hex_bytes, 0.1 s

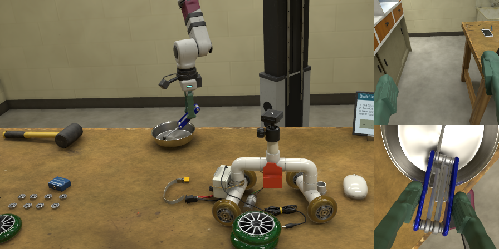R -44 572 1337, -1 100 0, -14 0 99, 36. L 1056 321 1562, -16 21 -96, -97 -21 11, 100. Camera 669, -4 42 91, 100 9 0

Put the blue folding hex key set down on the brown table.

81B7FF7E17FA7AB7FDFEF800800800800800800000
